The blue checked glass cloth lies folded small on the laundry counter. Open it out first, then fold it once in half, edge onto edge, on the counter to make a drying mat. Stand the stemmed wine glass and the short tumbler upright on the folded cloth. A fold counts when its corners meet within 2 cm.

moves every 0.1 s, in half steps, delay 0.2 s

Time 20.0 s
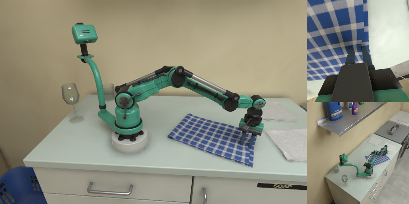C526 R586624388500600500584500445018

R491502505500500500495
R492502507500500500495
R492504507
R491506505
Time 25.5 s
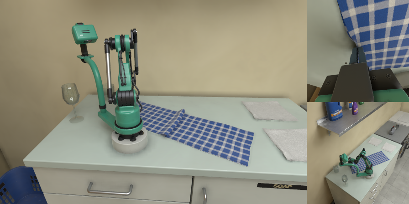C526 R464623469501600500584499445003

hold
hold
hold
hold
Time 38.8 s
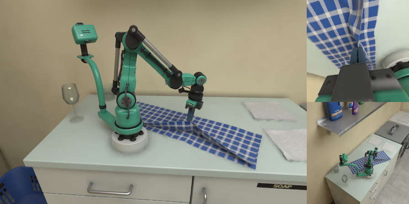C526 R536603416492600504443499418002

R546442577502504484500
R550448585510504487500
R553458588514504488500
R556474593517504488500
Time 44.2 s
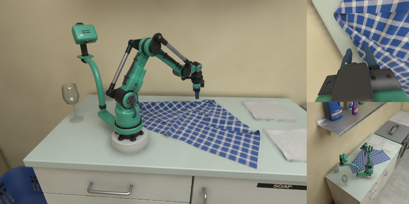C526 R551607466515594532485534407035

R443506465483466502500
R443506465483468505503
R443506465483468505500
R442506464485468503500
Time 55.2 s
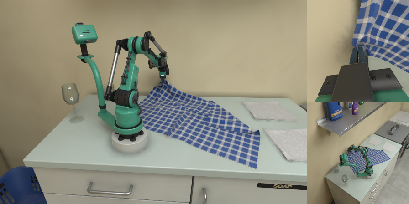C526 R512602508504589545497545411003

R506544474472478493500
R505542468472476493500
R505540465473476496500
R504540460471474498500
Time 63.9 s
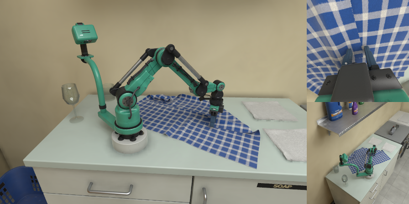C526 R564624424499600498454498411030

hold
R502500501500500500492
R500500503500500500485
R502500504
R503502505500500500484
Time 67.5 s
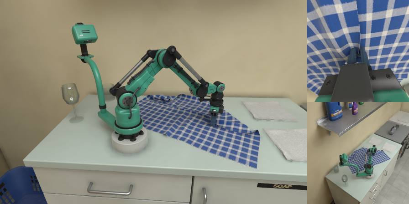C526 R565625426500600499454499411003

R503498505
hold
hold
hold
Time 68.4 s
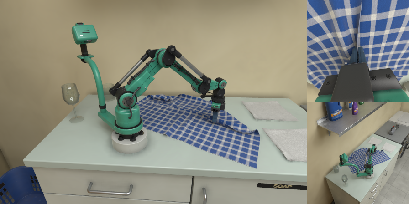C526 R568620428499600499454499411002

hold
hold
hold
R509486502500508500500
R517470504500518500500
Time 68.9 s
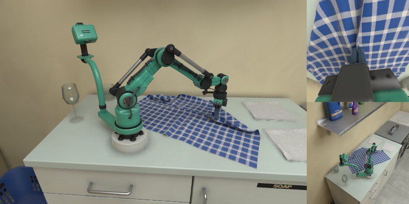C526 R569617429500600499453499412002

R527456508500526500500
R536446513501534498500
R542446515504536495500
R544454515507536491500
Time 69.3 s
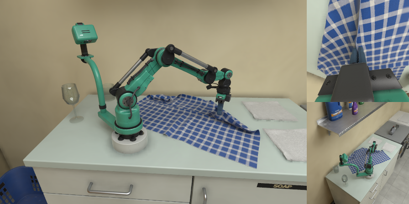C526 R574609430500600499439499421002

R542464515510536487500
R539472516511536486500
R539474516510534485500
R542476515510534485500
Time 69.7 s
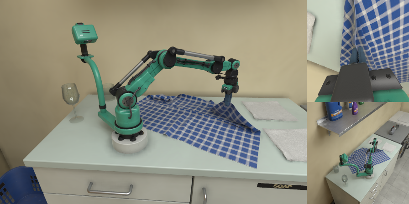C526 R583600433508600505421509440002

R542478515510534485500
R542482515511534486500
R542486515512534484500
R542490515512534484500
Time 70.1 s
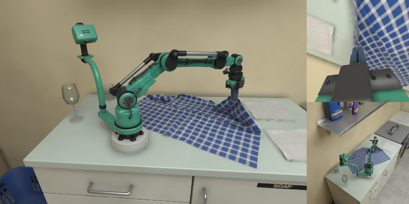C526 R592596436520598508410522462002

R540494514515532484500
R542496515518530484500
R540500514521528483500
R540506514521528483500
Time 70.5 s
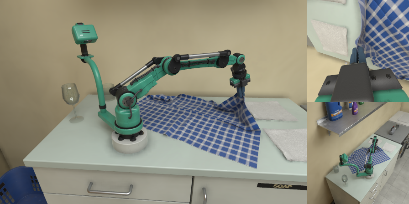C526 R602594440535593513407537490002

R540510514521528483500
R540512514521528483500
R537514511522528485500
R537516511522528485500
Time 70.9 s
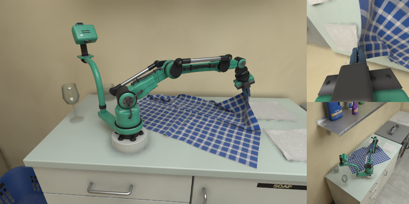C526 R609596442548586517412546512002

R537524511522528485500
R537534514524526483500
R534542512525522484500
R533548511525522484500
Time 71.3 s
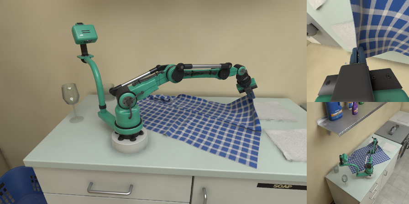C526 R617601444561577520423552537002

R525542507522518489500
R516530505513510493500
R509516502507506495500
hold
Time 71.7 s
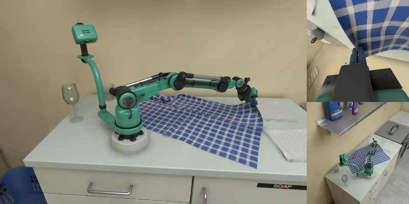C526 R622609446570568523433551554002

hold
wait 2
R498510499501500498500
R498522499504502495500
R497526498505502494500
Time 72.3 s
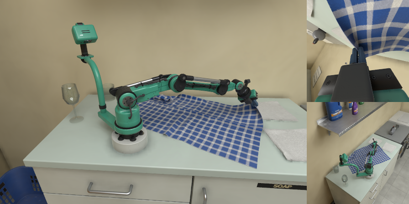C526 R623610446571567522434552555002

R496528499505502497500
R497526498505502497500
R497524498504502495500
R498514499
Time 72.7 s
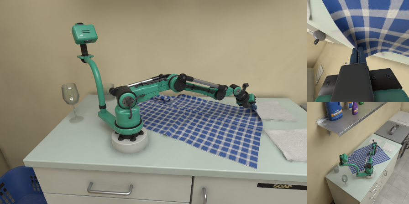C526 R622616446574563524437552558002

hold
hold
R497486498494496501500
R495470493488490503500
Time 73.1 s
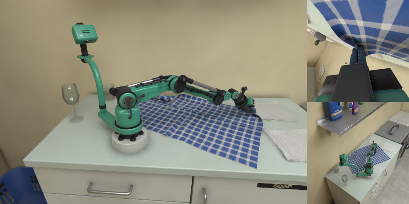C526 R622618445575562524438552559002

R494454488479486507500
R494442485475482508500
R491436480471480508500
R489438476470480509500
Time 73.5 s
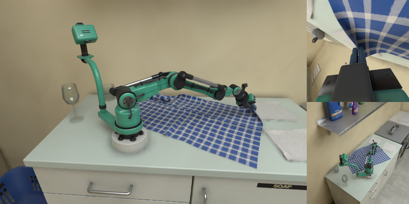C526 R621611444571567523432556548002

R488448473471478508500
R488460473474474507500
R487468474475472506500
R487472472476472504500
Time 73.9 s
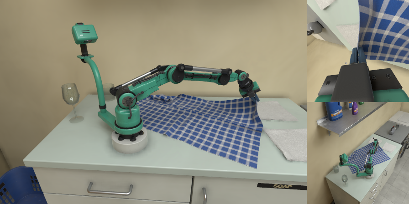C526 R618599439563575518423559524002

R487474469476472504500
R485476468475472506500
R485476465475472506500
R486478466475472506500
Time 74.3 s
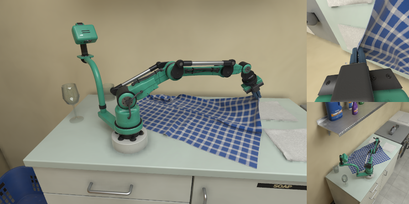C526 R615592432555582516418557493002

R485478465475472506500
R483480463475472506500
R485484465476472504500
R485486465476472504500
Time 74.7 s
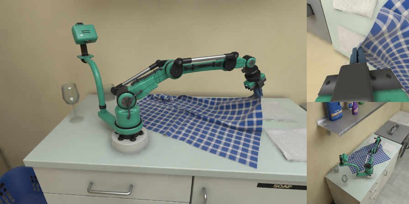C526 R612588425549586513419551470002

R483488463477470507500
R485492465479470507500
R486494466482468506500
R485496468485466509500
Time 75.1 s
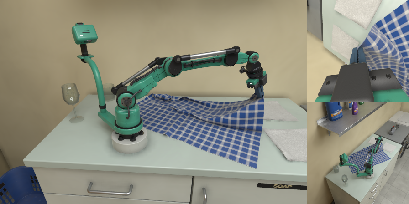C526 R608585418543590508426540446002

R485498468487466510500
R485500468487466510500
R483502466485466509500
R483504466487466507500
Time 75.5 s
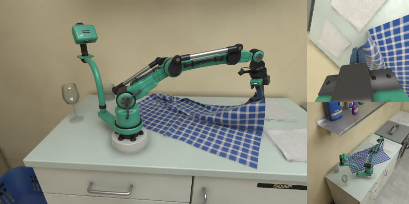C526 R604585410534594508442528423002

R485506468488466508500
R485508465487466510500
R485508465487466510500
R485508465485466509500
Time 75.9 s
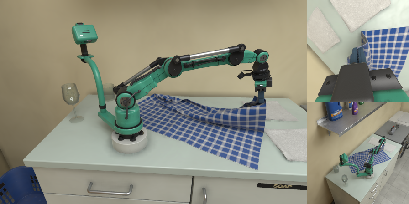C526 R601586403527596506462517409002

R483510466485466509500
R483512466487464510500
R486512466487466510500
R486514466487466510500
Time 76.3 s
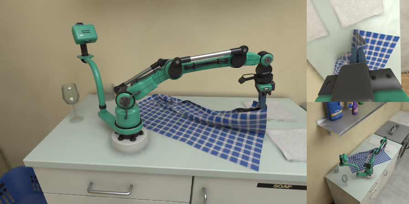C526 R597588396519598503485505401002

R485518468491464508500
R483520466495464506500
R482522465497464508500
R483526463497462508500
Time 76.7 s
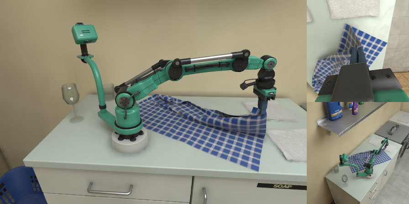C526 R594591390513599500508499400002

R483530463497462508500
R483530466497464508500
R484530469498464506500
R484532469498462506500
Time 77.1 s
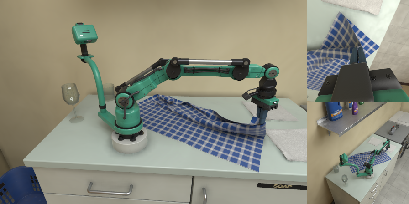C526 R590598381507600501537498407002

R484532469497462508500
R484532469497464508500
R484536472498466506500
R483538476499468504500
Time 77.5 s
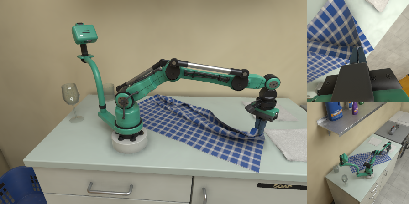C526 R586604375502600500561499421002

R482542481499470502500
R481544482500470500500
R484538488500476500500
R487530490500482500500
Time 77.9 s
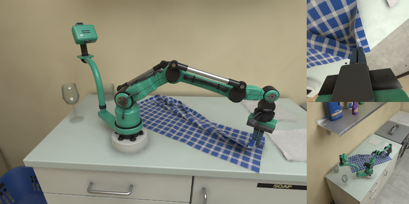C526 R583612371500600500576499435002

R494516495500490500500
hold
hold
hold
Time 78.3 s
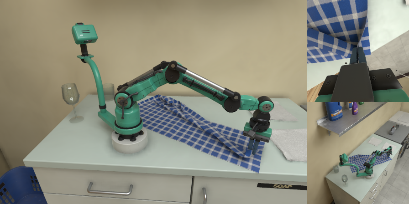C526 R581617369500600500583500444003

hold
R498514496500504500500
R498526493500510500500
R499532492500514500500
R499530492500512500509
R502520491500508500500
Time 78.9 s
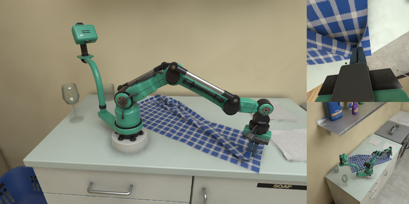C526 R581622368500600500579500439003

R507506491500504500520
R510500490
R512500489
R515500481
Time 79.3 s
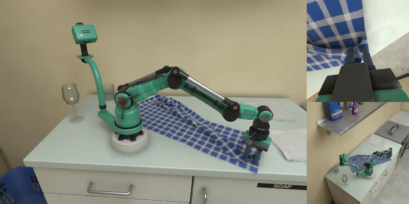C526 R582624366500600500577500436023

R518500474
R521498471
R521494471
R512472482
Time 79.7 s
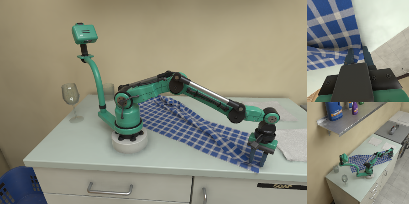C526 R585624362500600500577500436023

R501450498500498500508
R486442530500496500500
R469444558500492500512
R467458561500492500500
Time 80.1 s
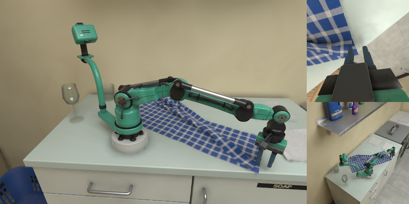C526 R586617360500600500577500437023

R474474546500494500500
R486488524
R494496511
hold
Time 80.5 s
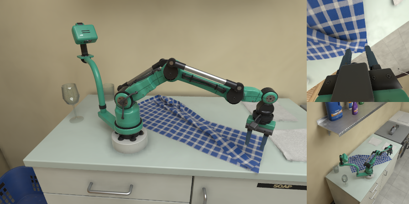C526 R581609371500600500580499440035

hold
hold
hold
R491498518
R478494541
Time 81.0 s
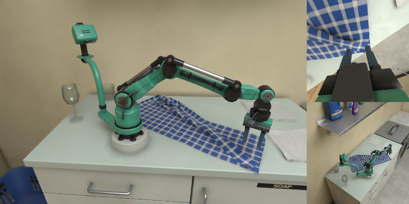C526 R581609371500600500580500440035

R465492567
R453488585
R448488594
R447486598
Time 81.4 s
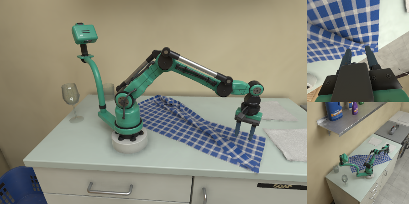C526 R573607387501600500580499440035

R448486597
R447488596
R446488597
R444490599
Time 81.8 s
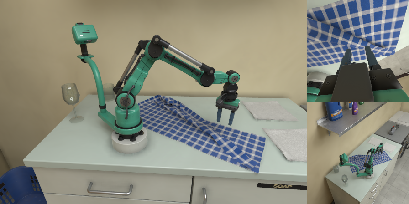C526 R563604405501600500580499440035

R446492597
R444494596502500501503
R444496593
R442500595500498500504
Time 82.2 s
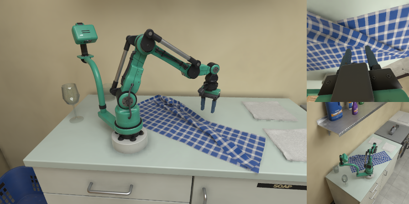C526 R551602428500600500580500440035

R442502595
R441504594502500501506
R439504592502500501500
R438506594
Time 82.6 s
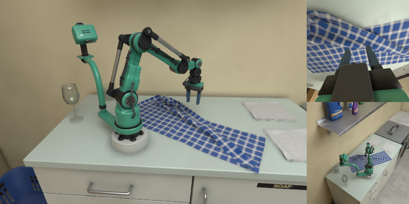C526 R539603448500600500581500441041

R441506594500498500500
R440506595502498501504
R439506592502498501500
R445506584
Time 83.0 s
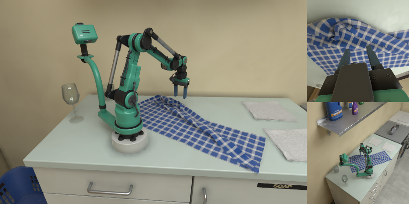C526 R528604466500600500581499442045

R455506569
R467504551
R483502528
hold
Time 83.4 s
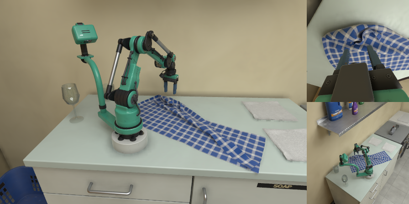C526 R518605481500600500581500442045

hold
hold
R501502498500506500500
R500506497500514500497
R498510496500524500500
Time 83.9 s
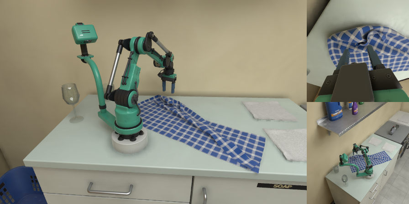C526 R518605482500600500581500442045

R499512494500530500500
R499514494500534500500
R501514493500536500495
R501514493500536500500
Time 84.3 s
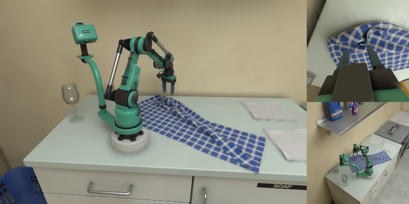C526 R517607481500600500570500428042

R499514494500536500497
R499514494500536500500
R498514493500536500497
R499514492500536500500
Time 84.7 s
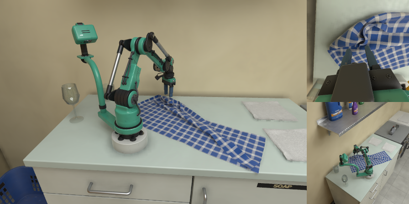C526 R517611479500600500545500411034

R501514493500534500497
R499514494500536500500
R499514494500534500500
R500512497500528500500
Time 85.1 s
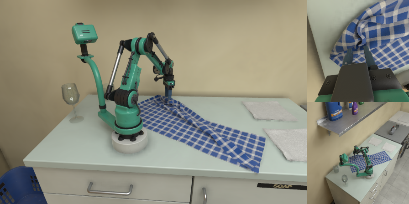C526 R517613478500600500524500403028

R500512497500522500500
R500518497500514500500
R500524497
R501528498
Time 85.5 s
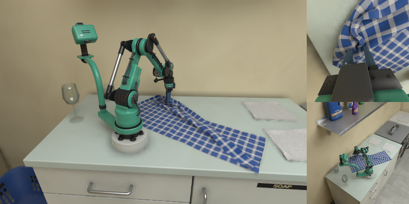C526 R517617477500600500504500400028

R500526500
R500516500500498500497
R498506499500500500508
hold
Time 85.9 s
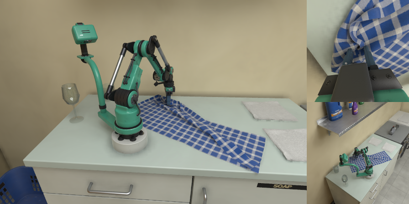C526 R517622477500600500504500400028

R500500500500500500490
R500500500500498500490
R500502500500500500490
R500502500500500500490
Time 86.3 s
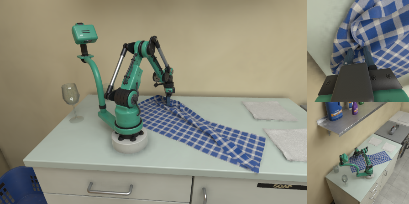C526 R517622477500600500504500400025

R500500500500500500490
R500500500500500500493
R500500500500500500494
hold
